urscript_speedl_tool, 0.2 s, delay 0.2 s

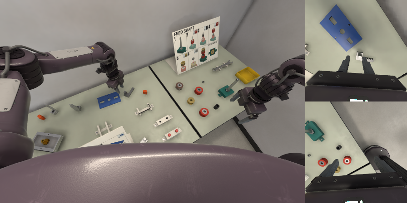R 417 532 243, 0 100 0, 1 0 -100, 110. L -214 633 442, 2 100 0, 35 -1 94, 38. Base. Camera 724, 0 88 48, 100 0 0

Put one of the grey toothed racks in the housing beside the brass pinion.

speedl(in_tool([-0.003, 0.001, -0.001, 0.00, 0.00, 0.00]), a=5) # right
rq_move(0) # right
speedl(in_tool([-0.004, 0.001, 0.013, -0.01, 0.01, 0.04]), a=5) # left
rq_move(166) # left
set_base([0.000, 0.000, 0.00])
